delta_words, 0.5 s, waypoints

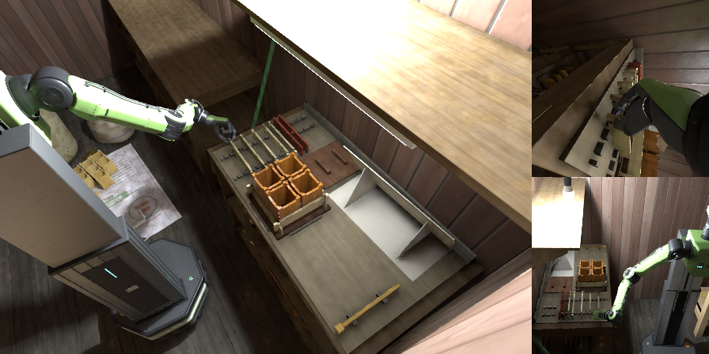R -241 998 968, 38 65 -65, 86 1 51, 3, tips 15 37 123, 24 55 125, 3 56 125, -10 38 59. Base. Camera 1054, -6 80 60, 100 8 0

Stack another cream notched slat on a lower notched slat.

R left 40 up 44 near 14 tipnear 3 tipright 3 close 3t504528487i497487494m502486493r500500500 B500500500
